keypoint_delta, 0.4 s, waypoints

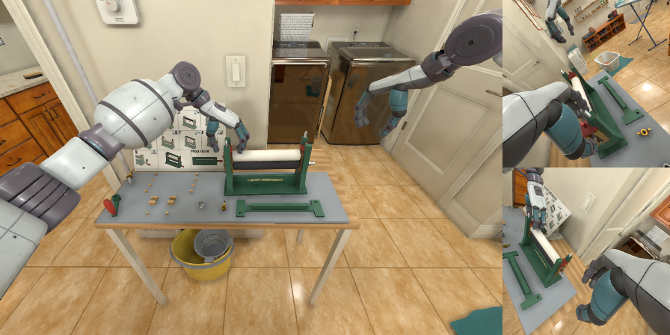R 350 263 532, 1 100 0, -45 0 89, 48, tips 21 24 153, 34 93 155, 10 92 155. L -84 387 609, 0 100 0, -100 0 -2, 61, tips 21 -19 153, 33 -102 154, 8 -99 153. Base. Head -4 38. Camera 590, 0 62 79, 100 0 0

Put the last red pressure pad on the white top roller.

R500500501503501495498501503t500501500m500500500 L501502500463499499537500501t500518500i501488501m499468498 B500500500
